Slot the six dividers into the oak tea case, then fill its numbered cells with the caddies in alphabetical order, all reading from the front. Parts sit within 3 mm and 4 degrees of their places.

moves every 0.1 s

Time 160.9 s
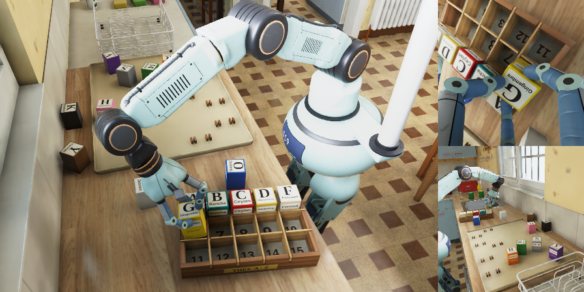C543 R482664373549587496413548487038t500483640i530510645m470509645e517585428

hold
hold
R504503498503500506500
R508506495506500511500
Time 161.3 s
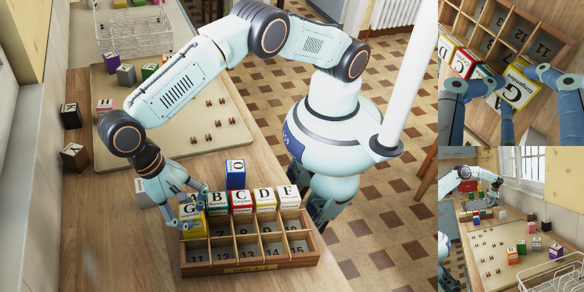C543 R483665373546589498412545488038t500483640i530510645m470509645e518583427

R508507495505500510500
R505507497504500506500t500510494
R502505499502500503500
R500503500
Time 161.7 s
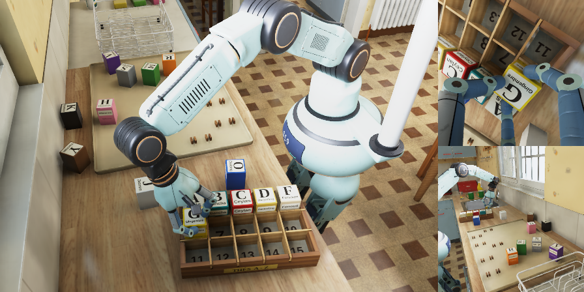C543 R485668372537593504407537490038t500483640i530510645m470509645e522580425

hold
Rm538492481
hold
Ri462491481
R501500500t500508496i472489487m530489486
R503499501t500503499i489497497m511498497
R505497501t500499500i501501500m499501500
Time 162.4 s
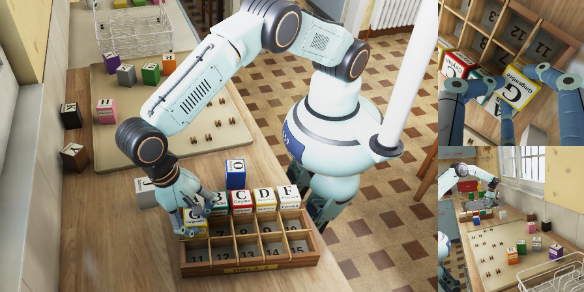C543 R486668372536593504407536490038t500482641i531509645m470509645e522579426

R505496500t500497500i502503500m498502500
R505495499t500495500i503503500m496503500
R503494499t500484504i506508501m493508501
R501493501t500483504i504509501m496509501
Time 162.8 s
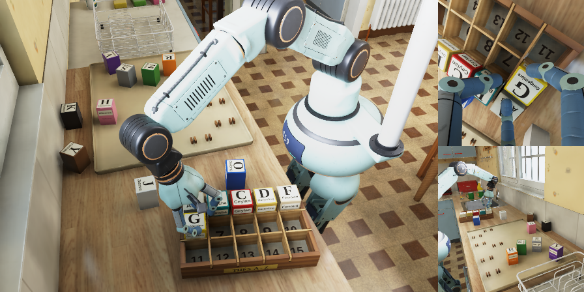C543 R487666372536593504407536490050t500475642i534513645m465513645e524577426

R496492507t500486504i502507501m499507501
R490491515500499500500t500492502i499503500
R480494528500496499500t500496501i499501500
R472497541501491498500t500493501i503503500m497503500
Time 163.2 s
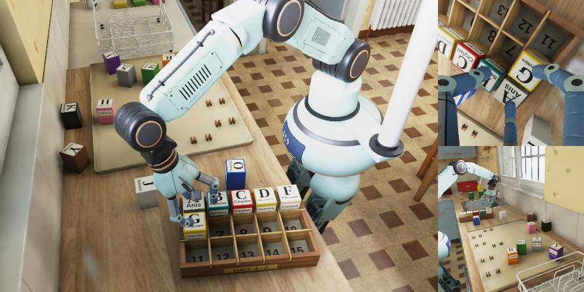C543 R483663379536593504408536488065t500461646i536520646m464520646e522576430

R467499550501485497500
R466500553501480496500
R464500553502476495500
R464500552503475495500
